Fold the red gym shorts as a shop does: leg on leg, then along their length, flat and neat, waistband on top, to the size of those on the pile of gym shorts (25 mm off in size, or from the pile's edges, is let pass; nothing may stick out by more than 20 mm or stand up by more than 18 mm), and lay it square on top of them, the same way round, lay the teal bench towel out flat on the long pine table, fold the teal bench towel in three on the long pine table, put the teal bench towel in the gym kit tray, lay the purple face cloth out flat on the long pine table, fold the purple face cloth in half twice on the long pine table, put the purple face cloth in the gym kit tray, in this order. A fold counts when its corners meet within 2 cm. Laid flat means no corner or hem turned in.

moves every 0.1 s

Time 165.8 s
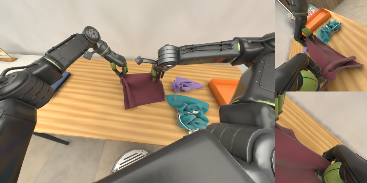C551 R520591349500600501505499600003t519540624i524559626m504558626r487553623l472554609e595534313 L474587352501600501400501507000t517455622i516440626m504447624r487450622l472448609e420548288 E478550

R497475500501495500500 L497475497501496500500
R496473500502495500500m500489495 L496473495501495500500
R496473501502495500500t501531484i498479491r500498499 L496472493501495500500
R495474501502495500500 L496471492502496500500
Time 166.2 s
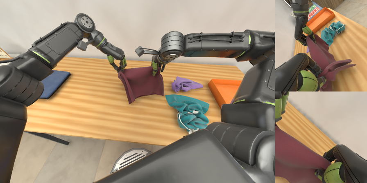C550 R519581350500600502498498600003t518540624i521559626m505557626r487552622l472553609e596532312 L472576351500600502400500500000t517455622i516440626m504447624r487450622l472448609e417543287 E478550

R495475501502495500500 L495471492502495500500
R494479501502495500500 L495472491501495500500e490484492
R493483500502494500500 L494474490501495500500
R493487500502493500500e500494498 L494479490502494500500
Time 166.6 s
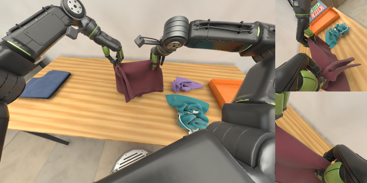C550 R516572351500600505490495599002t518540624i521559626m504556626r487552622l472553609e596529311 L470565348500600504400500493000t517454622i516440626m504447624r487450622l472448609e412537284 E478550

R493489500502493500500 L494483490502494500500
R493490500502492500500 L494487489502493500500
R492492500502492501500 L494490489502492500500
R492492500502492501500 L493491489502491501500
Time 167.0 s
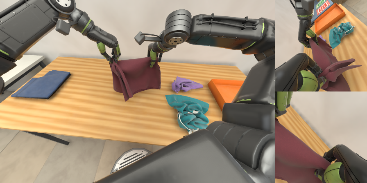C550 R513569351498600508479492597002t519541624i521559626m504556626r487552622l472553609e596528311 L468560344499600507402500483000t517454622i516440626m504447624r487450622l472448609e405534279 E478550

R491492500502492501500 L493491489501491501500
R490492500502492501500 L493491489502491501500
R489493500502492501500 L493492488502491500500
R489494500502492501500 L493492488502491500500
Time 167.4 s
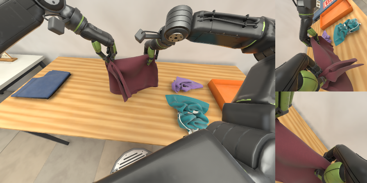C550 R509566352496599510467490594002t520541624i520559626m504556626r487552622l472553609e596528311 L465557340497600509405500469000t517454622i516440626m504447624r487450622l472448609e398531274 E478550

R489495500502492501500 L493493488502492501500
R488495500501493501500 L493494487502492501500e489490487
R488495500501493500500 L493494487501492500500
R488495500502493500500 L492494487501492500500
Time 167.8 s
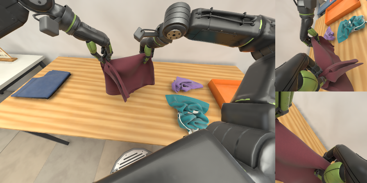C550 R504564352494599511457488589002t520540624i520559626m504556626r487552622l472553609e594528312 L462554335494599511409500458000t517454622i516440626m504447624r487450622l472448609e393528269 E478550

R487495500502493501500 L492495487502492501500
R488496501502493501500 L492496488502493501500
R488497500502493501500 L493497488501493500500
R488497500501494501500 L493497488501493500500
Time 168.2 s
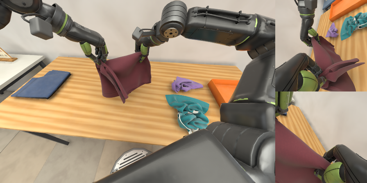C550 R499563353492599513448485584002t520540624i520559626m504556626r487551622l472553609e593528314 L459553330492599512415500448000t517454622i516441626m504447624r487450622l472448609e389526263 E478550

R488497500501495500500 L494497488502493501500
R489498500502495500500 L493497489502494501500
R490498500502495501500e495497502 L494498489501495500500
R490498500501495501500 L494498490501495500500
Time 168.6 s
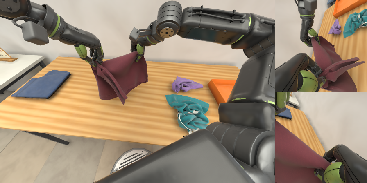C550 R494563354490599514441483579002t521541624i520559626m504556626r487551622l472553609e590527315 L457553326491599514420501441000t517454622i516441626m504447625r487450622l472448609e386524258 E478550

R491498500501496500500 L495498490501495500500
R494498499501497500500 L496498493
L498499497500499501500
hold
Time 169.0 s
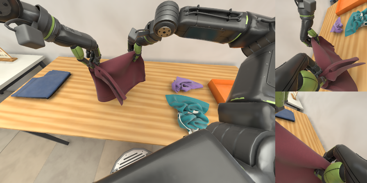C550 R492563354489598514437483576002t521541624i520559626m504556626r487551622l472553609e589526316 L455553324489598514422501437000t517454622i516441626m504447625r487450622l472448609e384524256 E478550

hold
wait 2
R500499499
R500499499
hold
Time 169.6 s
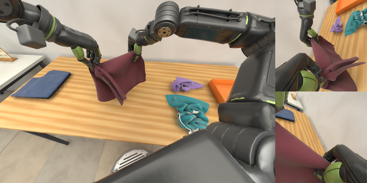C550 R492563354489598514438482576002t521541624i520559626m504556626r487551622l472553609e589527316 L455553324489598514422500437000t517454622i516441626m504447625r487450622l472448609e384524256 E478550

hold
hold
hold
hold
hold
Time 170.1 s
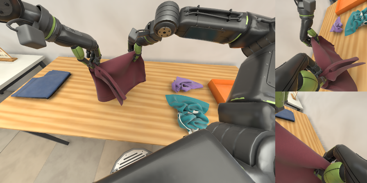C550 R492563354489598514438482576002t521541624i520559626m504556626r487551622l472553609e589527316 L455553324489598514422500437000t517454622i516441626m504447625r487450622l472448609e384524256 E478550

hold
hold
hold
hold
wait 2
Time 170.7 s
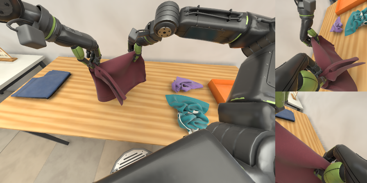C550 R492563354489598514438482576002t521541624i520559626m504556625r487551622l472553609e589527316 L455553324489598514422500437000t517454622i516441626m504447625r487450622l472448609e384524256 E478550

hold
hold
hold
hold
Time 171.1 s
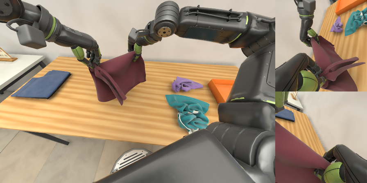C550 R492563354489598514438483576002t521541624i520559626m504556625r487551622l472553609e589526316 L455553324489598514422500437000t517454622i516441626m504447625r487450622l472448609e384524256 E478550

Rr500499500
hold
hold
hold
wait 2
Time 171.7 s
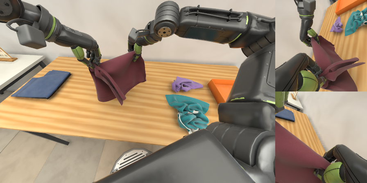C550 R492563354489598514438482576002t521541624i520559626m505556625r487551622l472553609e589526316 L455553324489598514422500437000t517454622i516441626m504447625r487450622l472448609e384524256 E478550

hold
hold
hold
hold
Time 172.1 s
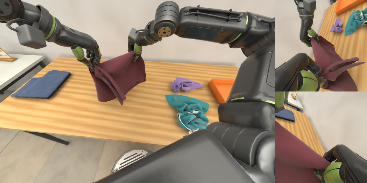C550 R492563354489598514438482576002t521541624i520559626m505556625r487551622l472553609e589526316 L455553324489598514422500437000t517454622i516441626m504447625r487450622l472448609e384524256 E478550

hold
hold
hold
hold
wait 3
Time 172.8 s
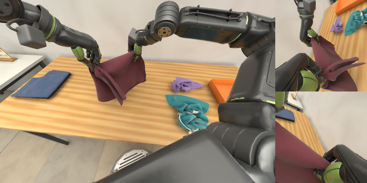C550 R492563354489598514438482576002t521541624i520559626m505556625r487551622l472553609e589526316 L455553324489598514422500437000t517454622i516441626m504447625r487450622l472448609e384524256 E478550

hold
hold
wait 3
B502502501
B506508504
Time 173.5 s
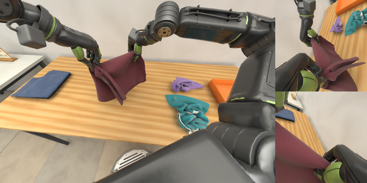C550 R492563354489598514438482576002t521541624i520559626m505556625r487551622l472553609e589526316 L455553324489598514422500437000t517454622i516441626m504447625r487450622l472448609e384524256 E478550

B511515507
B516522510
B521529513
B526536517
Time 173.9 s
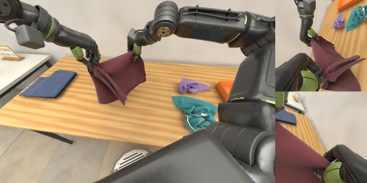C550 R491563354489598514438482576002t521541624i520559626m505556625r487551622l472553609e587526316 L454553324489598514422500437000t517454622i516441626m504447625r487450622l472448609e383524256 E478550

B529541519
B532546521
B536550523
B538553525
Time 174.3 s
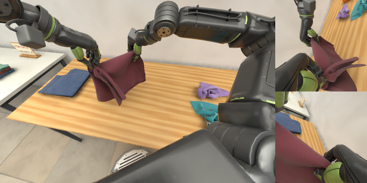C550 R491563354489598514438482576002t521541624i520559626m505556625r487551622l472553609e588526316 L455553324489598514422500437000t517454622i516441626m504447625r487450622l472448609e383524256 E478550

B539555526
B540557527
B541558527
B541557527
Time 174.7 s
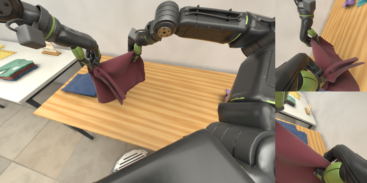C551 R492563354489598514438483576002t522541624i520559626m505556625r487551622l472553609e589526316 L455553324489598514422500437000t517454622i516441626m504447625r487450622l472448609e384524256 E478550

B540556526
L500498498 B538554525
B535550523
B532546521
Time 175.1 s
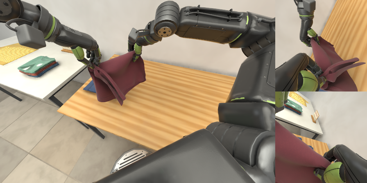C551 R492563353490598514438483576002t522541624i520559626m505556625r487551622l472553609e590526315 L455553323489598514422500437000t517454622i516441626m504447625r487450622l472448609e385524255 E478550

B529541519
B526535517
B521529514
B516522510
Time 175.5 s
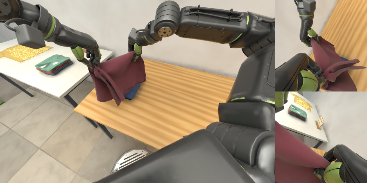C551 R492563353490598514438483576001t522541624i520560626m505556625r487551622l472553609e590526315 L456553323489598514422501437000t517454622i516441626m504447625r487450622l472448609e385524256 E478550

B511515507
B506508504
hold
hold
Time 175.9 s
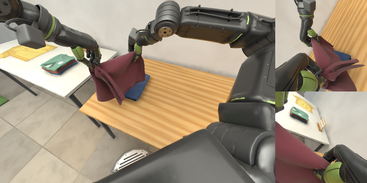C550 R492563353490598514438483576002t522541624i520560626m504556625r487551622l472553609e590526315 L456553323489598514422501437000t517454622i516441626m504447625r487450622l472448609e385524256 E478550

hold
hold
hold
hold
